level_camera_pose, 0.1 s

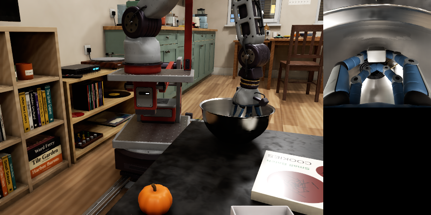R 281 319 873, -4 99 9, -92 0 -38, 33, tips 19 -25 146, 18 24 146, -18 3 146, -18 -6 145. Base. Camera 827, 0 27 96, 100 0 0
R570580468496599509408500462033t500500500i500500500m500500500r500500500 B500500500

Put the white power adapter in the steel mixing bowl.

R570580468496599509408500462018t500517494i500474489m500476484r500523486
